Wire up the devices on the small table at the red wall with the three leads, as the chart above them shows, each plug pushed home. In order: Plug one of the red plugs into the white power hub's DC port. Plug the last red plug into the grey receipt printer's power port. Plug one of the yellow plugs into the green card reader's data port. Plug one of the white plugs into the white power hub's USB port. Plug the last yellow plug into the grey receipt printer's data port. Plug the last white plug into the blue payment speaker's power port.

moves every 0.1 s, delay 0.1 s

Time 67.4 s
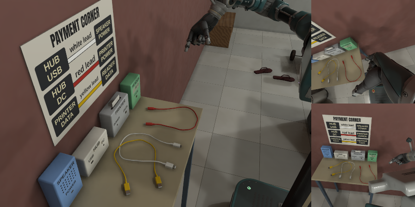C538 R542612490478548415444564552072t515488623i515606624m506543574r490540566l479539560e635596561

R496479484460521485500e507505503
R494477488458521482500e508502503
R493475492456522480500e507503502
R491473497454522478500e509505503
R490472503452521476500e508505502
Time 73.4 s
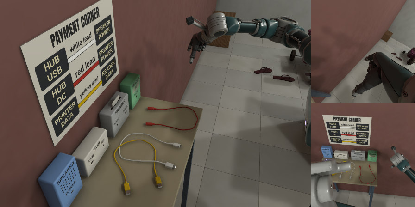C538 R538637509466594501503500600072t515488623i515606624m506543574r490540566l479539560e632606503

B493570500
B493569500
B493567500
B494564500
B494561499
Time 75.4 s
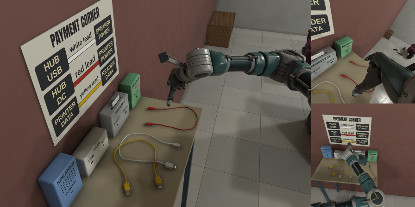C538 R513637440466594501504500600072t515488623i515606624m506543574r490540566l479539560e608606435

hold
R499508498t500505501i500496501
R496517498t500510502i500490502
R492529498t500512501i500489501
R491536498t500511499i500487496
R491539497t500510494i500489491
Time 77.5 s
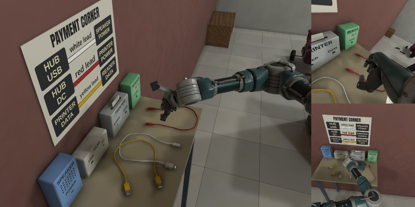C538 R506661439466594501504500600016t517525607i517569607m506543574r490540566l479539560e603615433

R487512502500502500500
R479520503501503500500
R476524504501503500500
R482525503
R491523501500501501500
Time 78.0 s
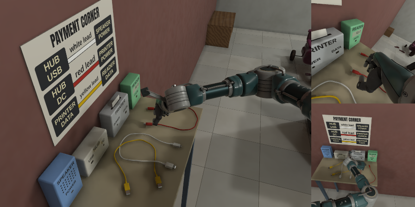C538 R497671442466594503507500600016t517525607i517569608m506543574r490540566l479539560e593621430

R497517499
R500511499
R500506499
R500504499
hold
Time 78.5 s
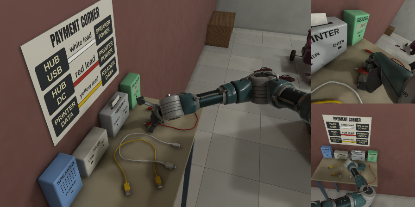C538 R495678442465594503508500600016t517525606i517569608m506543574r490540566l479539560e592624429

hold
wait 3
Rt500505500i500495500
hold
Ri500495500
Ri500495500
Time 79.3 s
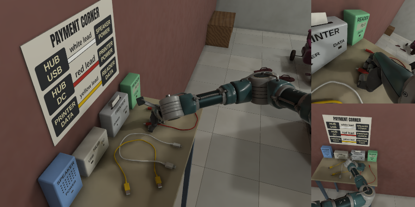C538 R495678442465594503508500600010t517529606i518564608m506543574r490540566l479539560e592624429

Ri501495500
Rt500502500i501495500
Rt500503500i501495500
Rt500504500i500495500
Rt500504500i500495500
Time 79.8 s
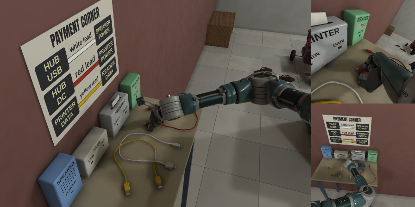C538 R495678442465594503508500600003t518532606i519557608m506543574r490540566l479539560e592624429

Rt500501500i499500500
Rt501506497i502494496m500500499r500500498l500500499
Rt502514492i503487491m500500497r500500497l501500497
Rt502520489i504482487
Rt502517491i503484490m500500497r500500497l501501497
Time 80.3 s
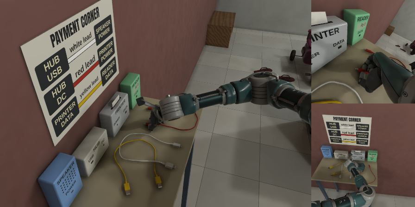C538 R495679442465594503508500600000t518535605i519556607m506543572r490540564l479539558e592624429

Rt502518490i504482489m500500497r500500497l501500497
Rt502519489i504481488m500500497r500500497l501500498
Rm500500497r500500497l500500498
Rm500500497r500500497l500500498
R501496498
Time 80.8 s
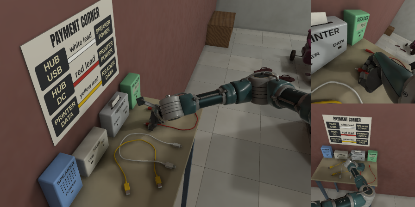C538 R495678442465594503508500600000t518535606i519555607m506543567r490540559l479540554e592624429

R500487497i504481487m500500497r500501498l500501498
R498476493501501500500t502518489i504483488m500500497r500501498e496490502
R496468487501502500500t501514492i503486491l500501498
R492468475500504500500t501509495i502490494m500501498r500501498l500501498
R487474462500506500500t501508496i502491495
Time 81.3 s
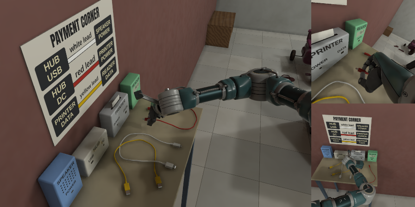C538 R493666437466594505511499599000t518535606i519555608m506544563r490541557l478541551e588620429

R482482453500508500500t501511494i502489493m500502499r499501499l500501499
R479491450500509500500t501513493i502487492r499502500l500501500e457504480
R478499449500509500500t502515491i502485490e455505475
R476506450500508500500i500486490e456508470
R476512456500507499500t502510494i501490493r500501499
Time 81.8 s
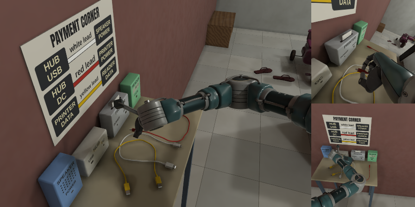C538 R481663411466594510527500596000t517535606i519555608m506546562r490543556l478542551e565623417

R476514465500506499500t501509495i501491494
R480513477500504500500
R487510490500502501500t501509495
R493506498
R496503500
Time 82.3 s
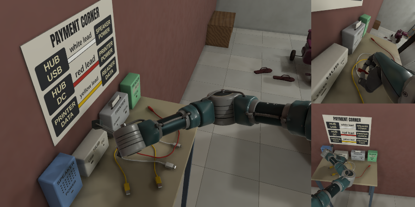C538 R472669401468594512533500594001t518535606i519555608m506546562r490543555l478542550e554627406

R498501499500500500500
hold
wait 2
R500499499
hold
hold
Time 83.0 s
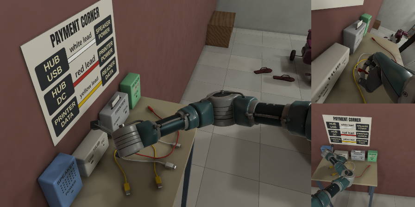C538 R471670401468594512533500594001t518535606i519555608m506546562r490543555l478542550e553627405

hold
R494500501500501499500
R488500504499502498500
R484500505499501498500
R484500506500501498500
R487499504
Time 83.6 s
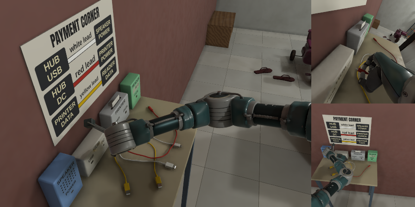C538 R466670403471595511535500594001t518535606i519555608m506546562r490543555l478542550e548625401

R490498502
R493499502
R495500501
hold
Rt502511494i502489493
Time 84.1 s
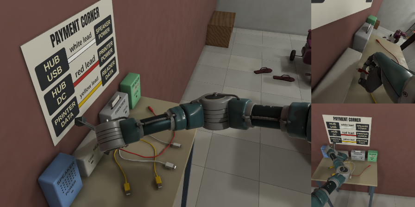C538 R461670405471595511535499594001t517535606i519555608m506546562r490543555l478542550e546624398

Rt503513493i503487491
Rt502515492i502485490
Rt503517490i501483488
R500499499t503519488i503482487
Rt504520488i504481486
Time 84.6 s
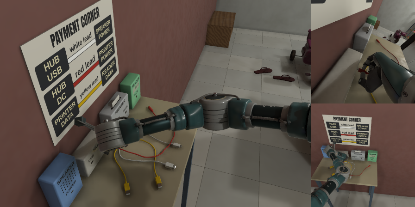C538 R461670405471595512535499594000t517535606i519555608m506546562r490543555l478542550e546624398

hold
hold
hold
hold
R498499500500502500500
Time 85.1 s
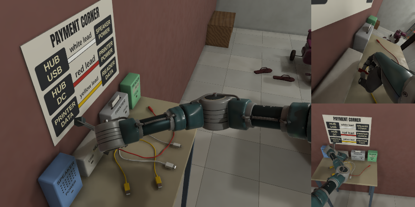C538 R461670405471595512535499594000t517535606i519555608m506546562r490543555l478542550e546624398

R496499501500503500500
R496499501500503500500
R496499501500503500500
R496498501500503500500
R496498501500503501500
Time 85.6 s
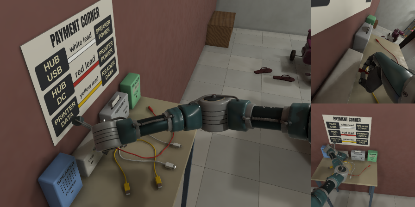C538 R460670405472595513539500592000t516535606i519555608m506546562r490543555l478542550e544623395

hold
R498499501500501500500
hold
R498500501
hold
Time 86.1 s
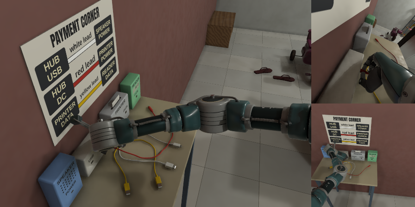C538 R459670405472595513541500591000t516535606i519555608m506546562r490543555l478542550e543623394

R497499501
hold
hold
R501500499500498500500
R503499499500497500500
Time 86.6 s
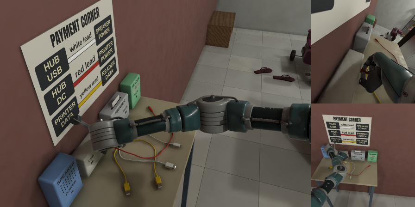C538 R459670405472595513541500591000t516535606i519555608m506546562r490543555l478542550e543623395

R505499499500496500500
R506499498500496500500
R506499498t504516491i504485490
Ri503485490
Rt503518489i504484488
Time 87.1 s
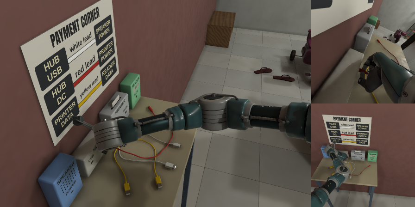C538 R460670405471595511535500594000t519535606i519555608m506546562r490543555l478542550e545624398

Rt502520487i504482486
hold
R501499499
hold
hold
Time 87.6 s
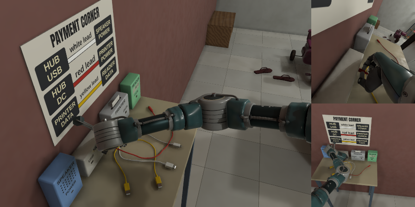C538 R460670405471595511535500594000t519535606i519555608m506546562r490543555l478542550e545624397

R502499499
R501499499
hold
hold
hold
R501499499
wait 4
Rt501512494i502489493
Rt500501500i500499500
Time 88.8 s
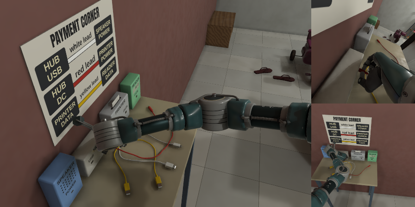C538 R460670405471595511536500593000t519535606i519555608m506546562r490543555l478542550e545624397

Rt500499500i500501500
Rt500498500i499502500
Rt501498499i500502499
Rt501497500i500502499
Rt499492500i499509499m500499504r500499502l500499501
Rt498490501i498512500m500498507r500498506l501498505
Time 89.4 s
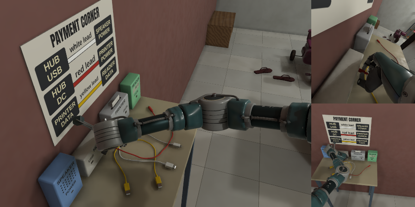C538 R460670405471595511536500593006t519531606i519558608m506545562r490543555l478542550e545624397

Rt498494501m500498507r500498504l500498504
Rt499499500m500499507r500498506l501498506
Ri500501500m500500505r500499505
Rl501499504
R503496498
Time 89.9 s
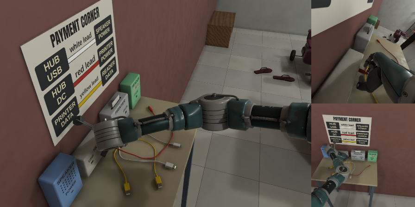C538 R460670405471595511536500593017t517524607i517569608m506543573r490540564l479539558e545624397

R510487497m500500501r500500502
R519478501
R527472509
R533472520
R538478532e533494535
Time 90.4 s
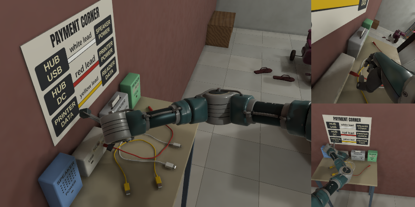C538 R469660407471595511536500593017t517524607i517569608m506543574r490540566l479539559e554622408

R540485541500501501500e540493537
R539489545e542494533
R538494546e542496528
R536500548501501500500e545497525
R535506549e544497521
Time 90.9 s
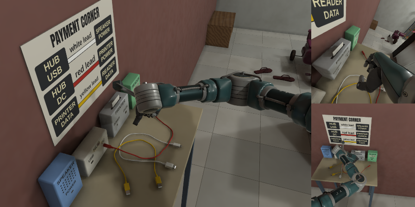C538 R490654431470595511536500593017t517524607i517569608m506543574r490540566l479539559e577619425

R533510550e542497517
R529512547500500501500e538497513
R525511541
R519508531501501501500
R512505520
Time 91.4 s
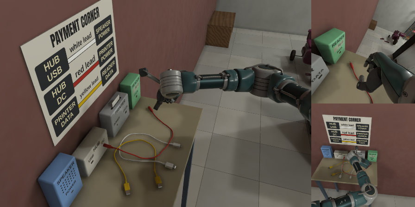C538 R506660456469594512537501593017t517524607i517569608m506543574r490540566l479539559e596618431

R506503510
R504501505
R502500502
hold
hold
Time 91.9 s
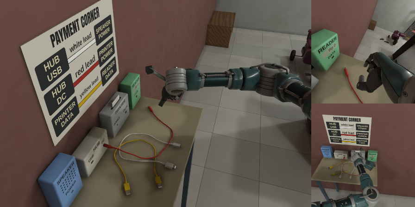C538 R509662462468594513538500593017t517524607i517569608m506543574r490540566l479539559e598618432

hold
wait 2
R496502499500507500500
R491506500500514500500
R484511502500521500500
R480513504500527500500
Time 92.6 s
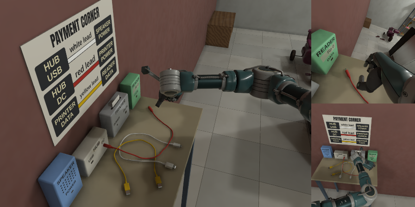C538 R505664463471594518555500584017t517524607i517569608m506543574r490540566l479539559e588621429

R478515503500530500500
R480515503501529500500
R486518501501522499500
R492520500501513499500
R498517500501506500500
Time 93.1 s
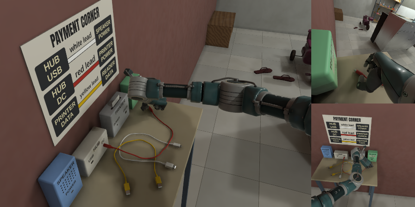C538 R496674465483594529585500552017t517524607i517569608m506543574r490540566l479539559e562624415

R501512499e494501494
R502507499
R501503498
hold
hold
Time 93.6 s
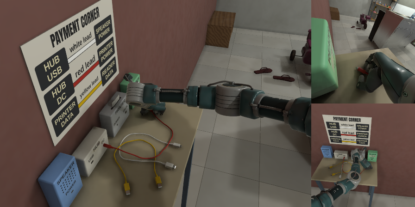C538 R496678465483594530586500551016t518525606i517569608m506543574r490540566l479539559e561624413

Rt499500500
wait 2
Rt500505500i501495500
hold
R501500499i500495500
Ri500495500
Ri500495500
Rt500502500i501495500
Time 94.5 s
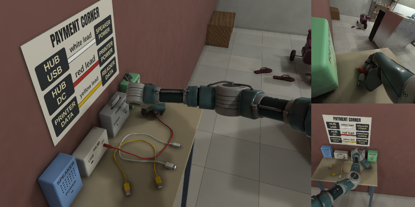C538 R496678465483594529586500551008t518530606i518562608m507543574r490540566l479539559e561624413

Rt500503500i501495500
Rt500504500i501495500
Rt499504500i500495500
Rt499500500i499500500
Rt500506497i501494496m500500499r500500499l500501499
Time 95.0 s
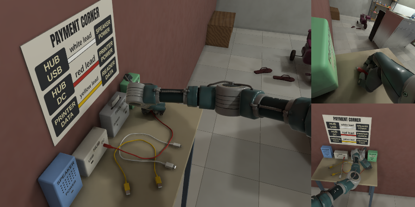C538 R496678465483594530586500551002t518533606i519556608m507543574r490540566l479539559e561624413

Rt502514492i503487491m500500497r500500497l500500498
Rt502520489i504482487l501500497
Rt502517491i503484489m500500497r500500497l501501497
Rt502514494i503486492m500500497r500500497l501501497
Rt501509496i502490495m500500497r500500497
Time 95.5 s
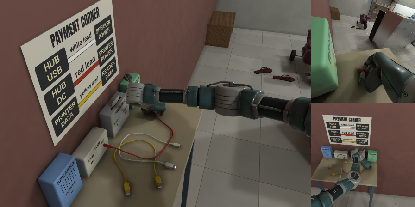C538 R496679465483594529586499551000t518535605i519556607m507543571r490540563l479540556e561625413

Rt501508496m500500497r500500497l500500498
Rt501508496m500500497r500500497l500500498
Rm500500497l500500498
Rm500500497r500501497l500501498
R501496498t502510495m500500497
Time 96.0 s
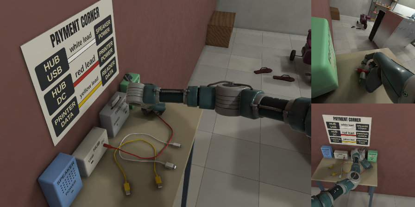C538 R496678465483594529586500551000t517535606i523555608m507544566r490540558l479540553e561624413

R501488498i497490494m500501498
R500478496500498500500t502509496i497491495r499501499l500501499
R499470491500495500500t503509496m500501499
R497469482500491501500r500502499
R495471470500484501500t503510495i502490494
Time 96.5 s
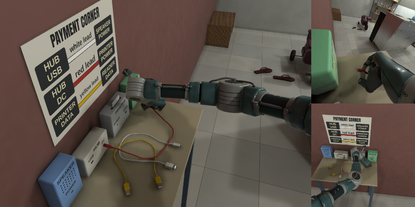C538 R495669462481594528583500555000t518535606i519555608m507545563r490542556l478542551e565622417

R494479459500478500500t502512494i502488493e517496513
R491489452500475499500t502514492i503487491
R488499450500475500500t502516491i503485490
R486507451500477500500t503518489i502483487
R485513457500480500500i503483488
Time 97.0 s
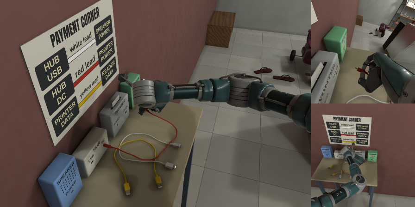C538 R489662439471594519553500585000t518535606i519555608m507545563r490543556l478542551e571623421

R483515466499484500500t502513493i503487492m500501499r499501499
R485514477499489500500t501508496i501491495l500501499
R489509489500494500500
R493506497e496498498
R496503500m500500501l500499501e497497499
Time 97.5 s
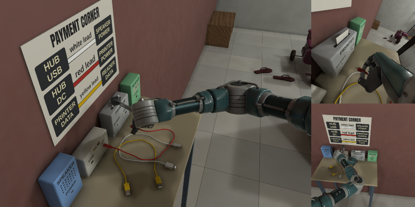C538 R481669426468594511533500594001t519535606i519555608m507546562r490544555l478543550e568626418

R498500500
R500500499
hold
hold
hold
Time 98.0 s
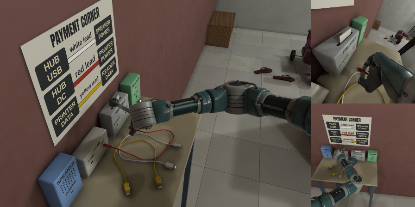C538 R481670426468594511533500594001t519535606i519555608m507546563r489544555l477542551e568626418

hold
R494499501500499499500
R487499503499498498500
R483499504499499498500
R484499505
R487498503
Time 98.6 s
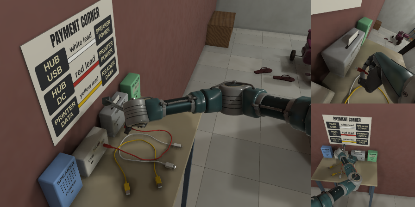C538 R474670429470595510532500595001t519535606i519555608m507546563r489544555l477542551e562624414

R491498502
R494499501500499500500
R495499501
hold
R499499499
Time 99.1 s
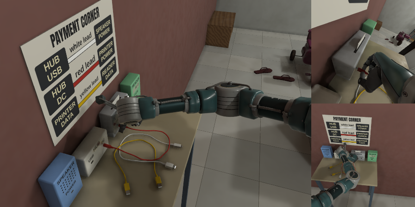C538 R471670430470595509531500595001t518535606i519555608m507546563r489544555l477542551e560624413

Rt501510495i502489493r500499501l501500500
Rt502513493i503487491
Rt502515492i503485489
Rt502517491i501482487
Rt502512494i502487491r500501499
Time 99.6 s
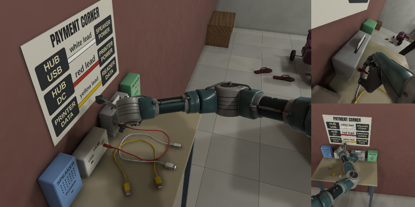C538 R470670430470595509531500595001t518535606i519555608m507546563r490543556l478542551e560624412

Rt502509495i502490493m500500499
Rt502508496i502491494
hold
R498499499501501500500t501509495i502490493m500499500
R496499500t501511494i502488492
